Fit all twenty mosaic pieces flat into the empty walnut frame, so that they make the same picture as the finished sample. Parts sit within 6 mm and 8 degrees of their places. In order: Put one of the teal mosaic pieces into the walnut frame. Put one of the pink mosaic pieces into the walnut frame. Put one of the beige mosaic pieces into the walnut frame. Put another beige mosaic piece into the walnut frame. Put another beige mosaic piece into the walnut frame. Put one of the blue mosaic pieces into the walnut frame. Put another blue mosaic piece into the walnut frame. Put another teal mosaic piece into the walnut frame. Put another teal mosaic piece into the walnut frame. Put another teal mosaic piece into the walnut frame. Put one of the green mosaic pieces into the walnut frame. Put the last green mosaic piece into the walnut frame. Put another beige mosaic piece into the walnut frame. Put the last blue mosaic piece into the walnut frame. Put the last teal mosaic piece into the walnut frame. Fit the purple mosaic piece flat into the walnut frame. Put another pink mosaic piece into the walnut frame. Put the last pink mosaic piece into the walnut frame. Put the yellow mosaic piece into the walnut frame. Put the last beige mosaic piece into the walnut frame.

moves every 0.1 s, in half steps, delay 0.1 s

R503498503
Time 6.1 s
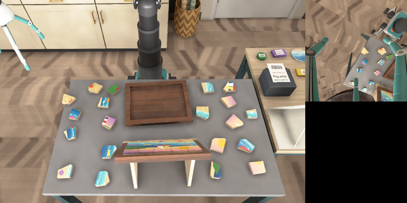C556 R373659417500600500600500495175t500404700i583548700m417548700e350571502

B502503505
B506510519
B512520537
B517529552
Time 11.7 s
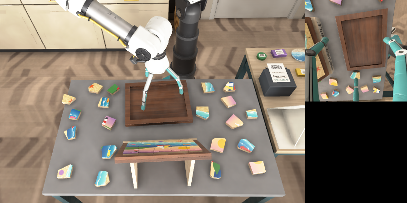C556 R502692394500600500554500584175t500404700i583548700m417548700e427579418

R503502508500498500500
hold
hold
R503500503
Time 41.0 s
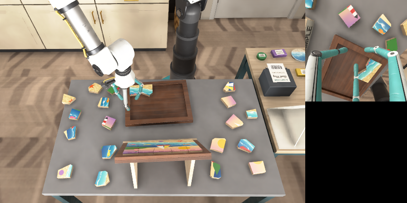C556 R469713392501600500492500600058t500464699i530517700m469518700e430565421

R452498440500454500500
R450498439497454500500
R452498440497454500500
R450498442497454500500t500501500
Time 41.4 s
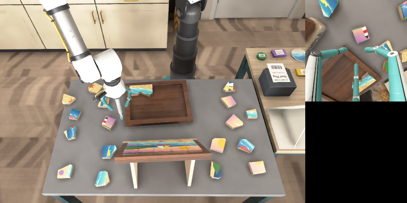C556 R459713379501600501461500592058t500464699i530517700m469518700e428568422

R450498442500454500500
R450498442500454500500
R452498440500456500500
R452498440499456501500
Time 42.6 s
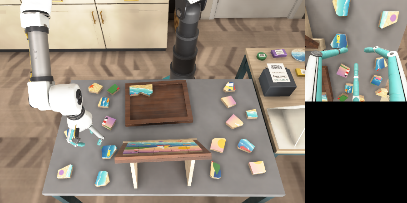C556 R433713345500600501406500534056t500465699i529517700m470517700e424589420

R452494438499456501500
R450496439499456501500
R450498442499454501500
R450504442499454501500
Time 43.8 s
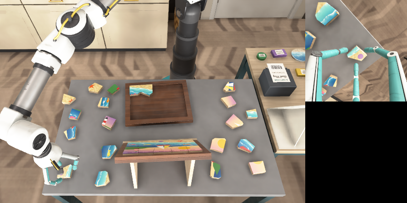C556 R414719320500600501403501474056t500465699i529517700m470517700e441621404

hold
R503500508
R502502510
R502508510
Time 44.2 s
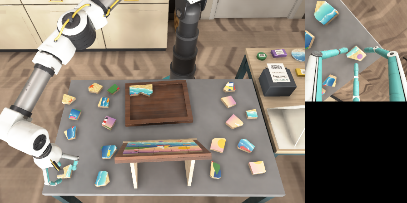C556 R414720320500600501404500474056t500465699i529517700m470517700e441621404

R502510510
R502512510
R503512508
R503508508
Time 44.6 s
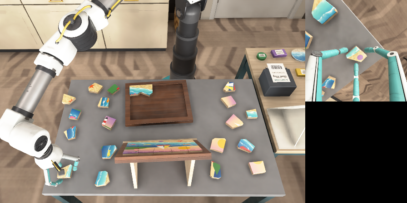C556 R414722321500600501404500474056t500465699i529517700m470517700e442623403

R503506508
hold
hold
hold
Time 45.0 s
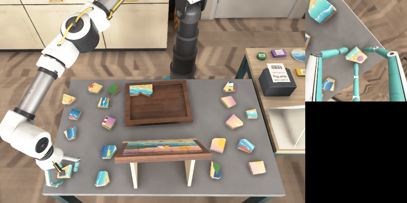C556 R413724321500600501404500474056t500465699i529517700m470517700e443624403

Rt500502500i498498500m503499500
Rt500508500i496497500m504498500
Rt500510500i496497500m504498500
Rt500504500i495498500m504497500
Rt500503500i495498500m504497500
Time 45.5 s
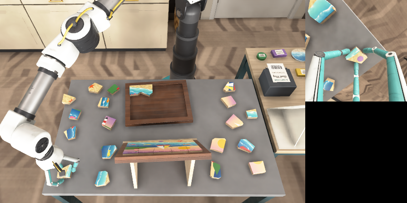C556 R413724321500600501403500474043t500474699i525514700m475515700e443624403

Rt500502500i497498499m503498499
Rt500507499i493496498m508496498
Rt500510497i488493496m513493496
Rt500510497i487493496m513492496
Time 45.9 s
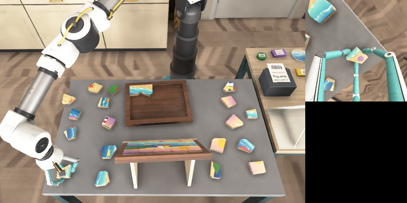C556 R413724321500600501403500474038t500476699i522513699m477513699e443624403

hold
Rt500508498
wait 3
R505494510
R506492511
R507490513
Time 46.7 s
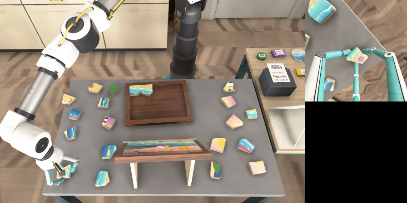C556 R414724321500600501403500474037t500477699i522513699m477513699e442624403

Ri487495496
hold
hold
R503494508
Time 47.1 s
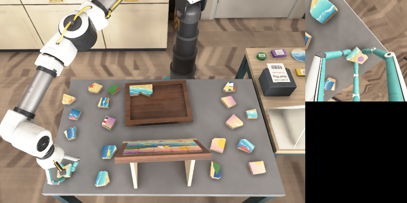C556 R414724321500600501403500474037t500477699i521513699m477513699e441623404

Ri488494497m514493496
R503490508
R502480507
R503468508
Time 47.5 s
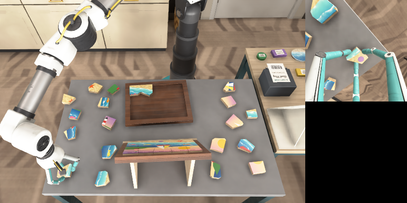C556 R414723321500600501403500474037t500477698i522513699m477513699e440623404

R507456513499502499500
R516450521499508499500
R529446536499516499500
R544452553500524500500
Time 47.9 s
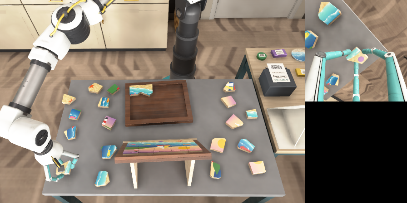C556 R416716324500600500402500478037t500477698i522513699m477513699e433615409

R563464570500530500500
R576478583500536500500
R583490590500540497500
R585494591500542497500
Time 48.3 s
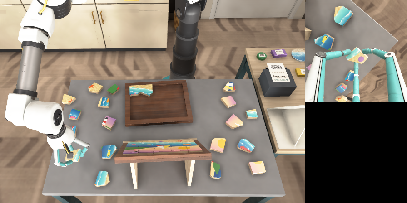C556 R429711338499600500400499501037t500477698i522513699m477513699e425595417

R585496591500544497500i487495497m513494496e492432520
R583496590501544499500
R584498588501542499500
R583498587501542499500
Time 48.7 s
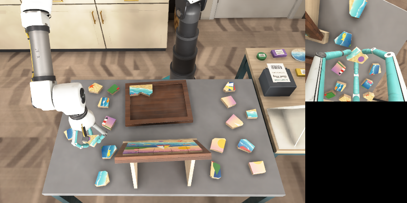C556 R444711354499600500404499527037t500477698i522513699m477513699e424582421

R583498587501542499500
R582498588501542499500
R583496587501542499500t500506499i488495497m512494497
R584496588501542499500m512495497
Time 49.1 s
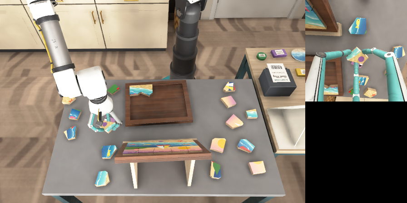C556 R458711369500600500414500550037t500477699i522513699m477513699e426574422

R584496588501542499500i488496497
R584496588500542500500i489497497m511495497
R584498588500542500500t500505498i490497497m510496497
R584498588500544500500t500504499i491497498
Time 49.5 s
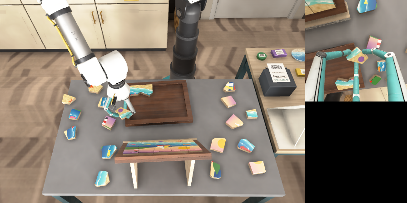C556 R470711382500600500427500568037t500477699i522514699m477514699e428569421

R584498588501544499500i490496497
R583498590501542499500t500506499i487495497m514494496
R583496590501542499500t500507498
R583498590501542499500
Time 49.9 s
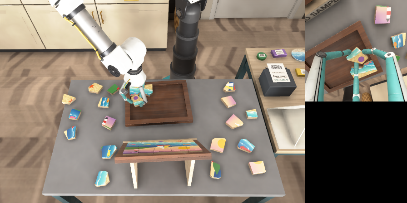C556 R485711398500600500446500584037t500478698i522514699m477514699e428572419

R584500588501542501500t500506499i489496497m512495497
R580506581501540501500t500505499
R567516569500534500500i488495497
R551522554500526500500t500504499i490496497m511496497
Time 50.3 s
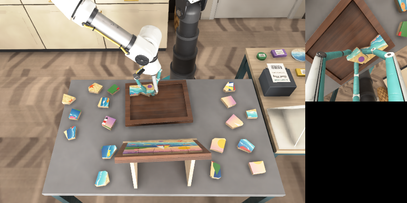C556 R498712412500600501468500595037t500478699i522514699m477514699e426588416

R535522539500518500500i490497497
R523516525500512500500t500503499m510496497
hold
Rt500504499i489496497m512495497
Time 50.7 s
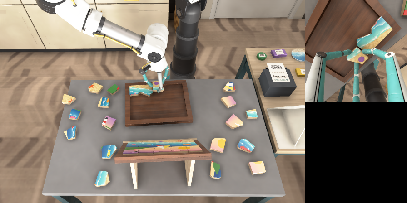C556 R503716417501600500477500597037t500477698i522514699m477514699e426598416

R502498504t500506499i487495497m514494497
Rt500507498i486495496m515494496
Rt500506498
Rt500505499i488496497m512495497
